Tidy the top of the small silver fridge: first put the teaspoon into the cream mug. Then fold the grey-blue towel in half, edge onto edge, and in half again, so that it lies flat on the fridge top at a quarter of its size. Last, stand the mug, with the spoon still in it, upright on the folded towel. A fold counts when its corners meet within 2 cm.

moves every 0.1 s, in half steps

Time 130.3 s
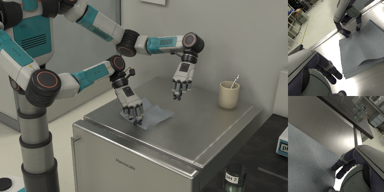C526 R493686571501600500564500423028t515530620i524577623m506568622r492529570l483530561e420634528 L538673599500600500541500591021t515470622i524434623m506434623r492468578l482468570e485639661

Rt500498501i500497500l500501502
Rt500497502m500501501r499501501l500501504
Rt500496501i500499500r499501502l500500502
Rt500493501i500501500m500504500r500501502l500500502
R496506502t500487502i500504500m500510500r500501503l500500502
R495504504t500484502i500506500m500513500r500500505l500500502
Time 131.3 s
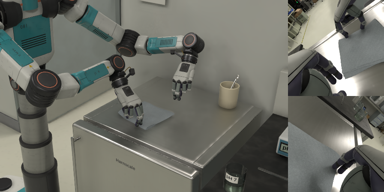C526 R492686571500600500564500423053t515515621i524583623m506583623r492531578l482532569e420634529 L538673599500600500542500591021t515470622i524434623m506434623r492468578l482468570e485639661

Rt500490501i500502500
R496498502t500498500i500497500m500498500
R496490502t500507499i500494500m500495499r500499497l501500498
R498476501t500516498i499491500m500492499r500499496l502499496
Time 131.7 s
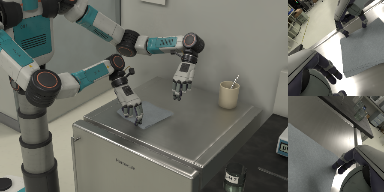C526 R492685571500600500564501423054t515512622i524581623m506581623r492531577l482532570e420634528 L538673599500600500542500591021t515470622i524434623m506434623r492468578l482468570e485639661

R500462500t501515498i499492500m500493499r500499496 L498498501
R500456500t500495501i500505500m500505501r499501502l500501502e510478492
R500458500l500501502
R500476500l500501502
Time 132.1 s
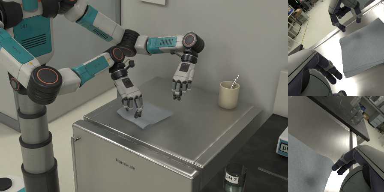C526 R492676572500600500564500423050t515516622i523581623m506581623r491531577l482532569e422630527 L538673599500600500542500591021t515470622i524434623m506434623r492468578l482468570e485639661

R500492500r500500501l500501502
hold
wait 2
Lt500504501i500494501m500498501r500500501
Lt500516503i500482501m500488502r499497514l500499506
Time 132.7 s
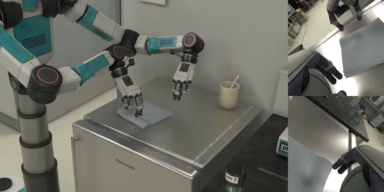C526 R492676571500600500564500423055t515513622i523583623m506583623r491532579l482532570e422630527 L538673599500600500542500591023t515471622i524433623m506434623r492468578l482468570e485639661

Lt500529502i498472498m499476502r497480534l497489523
Lt500531500i498471496m498473501r495448541l492461534
Lt501521498i498480495m498474498r497435525l490440522
Lt500513498m499483498r499451506l493446504
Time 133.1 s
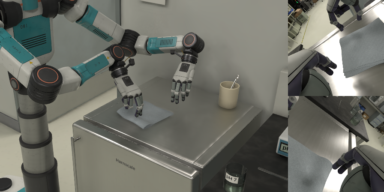C526 R492676571500600500564500423055t515513622i523583623m506583623r491532579l482532570e422630527 L538673599500600500542500591087t515504624i522400620m504404625r487420623l474430606e485639661

Lr501479498l498473495
Lr501491498l501490496
R497498497 L503498501499498498500t500501499r500495499l500494497
R487490484500498500500 L514488503500494494500l500496498
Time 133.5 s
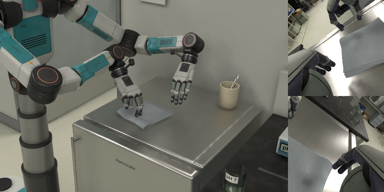C526 R492676571500600500564500423055t515512622i523583623m506583623r491532579l482532570e422630527 L538673599500600500541500591093t515510622i521397619m504395623r488396620l472401600e485639661

R474480467500496500500 L528474506499488487500
R459468448500492500500 L544460508497480482500
R446462431500490500500e449478422 L554454510495474478500
R439458425500490500500e440472416 L559450513497474477500
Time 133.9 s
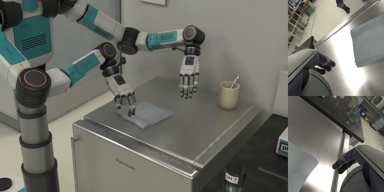C526 R483669561500600500568500427055t515512622i523583623m506583623r491532579l482532570e414627514 L548666601512599499528498596093t515509622i521397619m504395623r487395620l472399599e486637664

R439456424500490500500e433472421 L559450513499474477500
R439456424500490500500e427470426 L561452512497474476500r500499500
R440456423501490502500e422466430 L561452512497474476500
R441456425501490502500e416464437 L563458511497474476500
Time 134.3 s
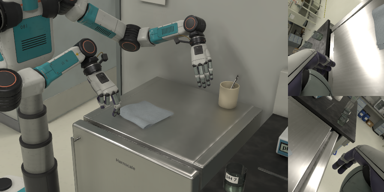C526 R470660544500600500573500432055t515512622i523583623m506583623r491532579l482532570e398620497 L562655603529596501508496600093t515509622i521397619m504395623r487394620l472399599e488634665

R439456425498490501500e410462444 L567466511497474476500
R441456425498490501500e403460449 L573482514497474477500
R445460428500492500500e403462458 L574500513498476479500
R454468441500494500500 L565512510499482481500
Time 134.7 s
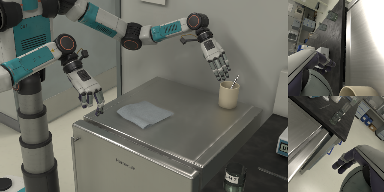C526 R457651528500600500578500438055t515512622i523583623m506583623r491532579l482532570e377612486 L578651606544590506488499599093t515509622i521397619m504395623r487394619l472399599e490632663

R466476460500494500500 L547514509499488487500
R483486479 L524510505500494494500
hold
R500500500 L499502498
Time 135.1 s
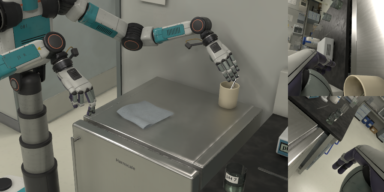C526 R453647522501600500580499440055t515512622i523583623m506583623r491532579l482532570e369609484 L585653608549587509482500598093t515509622i521397619m504395623r487394619l472399599e490632661

hold
hold
hold
L505516502
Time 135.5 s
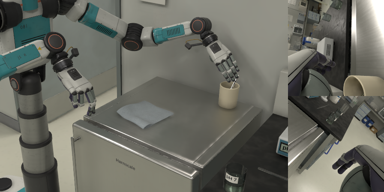C526 R453647522500600500580500440055t515512622i523583623m506583623r491532579l482532570e369609484 L585653607549587509482500598093t515509622i521397619m504395623r487394619l472399599e490632661

L510532503
L512542502
L512544504
L512544504
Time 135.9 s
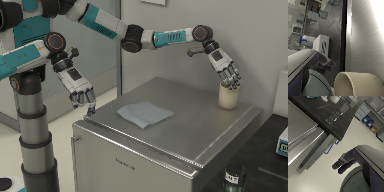C526 R453647522500600500580500440055t515512622i523583623m506583623r491532579l482532570e369609484 L588663608549587509482500598093t515509622i521397619m504395623r487394619l472399599e490633659

L512542502
L509538501
L507536501
L507534501
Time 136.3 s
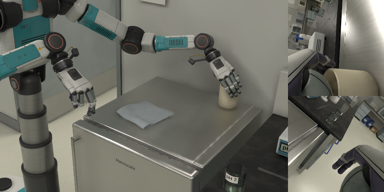C526 R453647522500600500580500440055t515512622i523583623m506583623r491532579l482532570e369609484 L590671608549587509482500598093t515509622i521397619m504395623r487394619l472399599e490634656

L505530502
L503518501
hold
hold
hold
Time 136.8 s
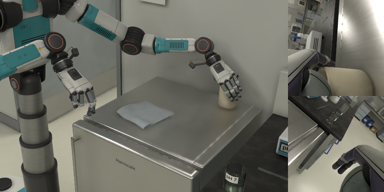C526 R453647522500600500580500440055t515512622i523583623m506583623r491532579l482532570e369609484 L590675608549587509482500598093t515509622i521397619m504395623r487394619l472399599e490634655

Lt500497500i500501500m500502499r500502500l500501501
Lt500494500i500504501m500505499r500506500l500503502
Lt500491500i500507502m500508500r500509500l500506503
Lt500490500i500509502m500510500r500510500l500507504
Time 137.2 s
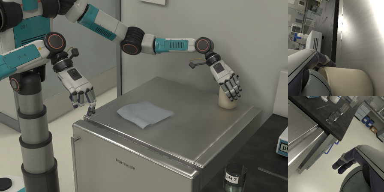C526 R453647522500600500580500440055t515512622i523583623m506583623r491532579l482532570e369609484 L590675608549587509482500598085t515502622i521402621m504402623r487402620l472403601e490634655

Lt500489500i500507502m500510500r500510500l500508504
Lt500496500i500506501m500511500r500510500l500507503
L500498500t500502500i500506501m500505500r500503500l500503501
Lt500494500i500511501m500501500r500503500l500504501
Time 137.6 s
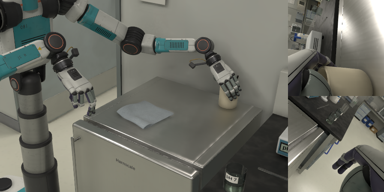C526 R453647522500600500580500440055t515512622i523583623m506583623r491532579l482532570e369609484 L591675608549587509482500598075t515499622i521410622m504410623r487411620l472411604e490634655

Lt501478499i499514501m500503500r500501500l501505501
Lt502465496i499519501m500507500r500503500
Lt502464495i499521501m500509500r500503500l500502501
Lt502463494i499523500m500511499l500495499
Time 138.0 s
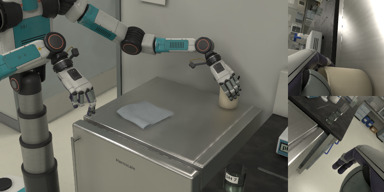C526 R453647522500600500580500440055t515512622i523583623m506583623r491532579l482532570e369609484 L591675608549587509482500598071t515497622i521411623m504410623r487412620l472415605e490634655

Lm500510499r500504500l500497499
Ll500501500
Lt503464494l500499500
Lt503466494i499520499m500509499l500497499
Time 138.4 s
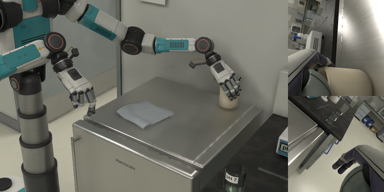C526 R453647522500600500580500440055t515512622i523583623m506583623r491532579l482532570e369609484 L591675608549587509482500598071t514497623i521411623m504411623r487413620l472412605e490634654

Lt503468495i499519500m500508499l500498499
L500496500t502471496i499518500m500507499
L500482500t502473496i500518500r501503500l500499500
L496462502t501475497i500517501m501507500l500496499
